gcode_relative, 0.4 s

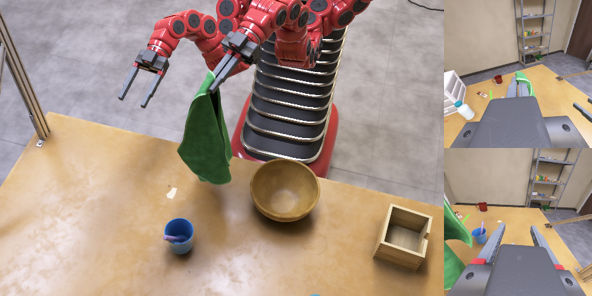R 689 -331 314, 96 -12 -26, -12 -99 0, 56. L 737 -96 487, 91 -33 -26, -34 -94 0, 3. Camera 1541 177 1409, -56 -17 -81, -29 96 0

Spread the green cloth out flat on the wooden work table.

T2 G91 G1 X0.0 Y0.0 Z0.0 A0.0 B0.0 C0.0 S0.0
